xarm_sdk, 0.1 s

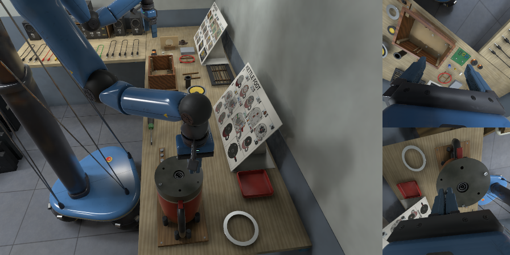R 393 -638 264, 0 1 -100, -97 26 0, 7. L 521 309 270, 0 0 -100, -16 99 0, 94. Base. Camera 229 -1019 841, 27 66 -70, 93 -38 0
right.set_servo_cartesian([393.2, -637.8, 264.4, 179.8, 0.4, -105.1])
right.set_gripper_position(67)
left.set_servo_cartesian([520.6, 309.1, 270.1, -180.0, 0.0, -170.8])
left.set_gripper_position(850)
base.move(0.0, 0.0, 0.0)

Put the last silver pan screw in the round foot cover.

right.set_servo_cartesian([395.3, -657.9, 257.8, 180.2, 0.0, -86.6])
right.set_gripper_position(0)
left.set_servo_cartesian([520.6, 308.9, 270.1, -180.0, -0.1, -170.8])
base.move(0.1, 0.1, 0.0)
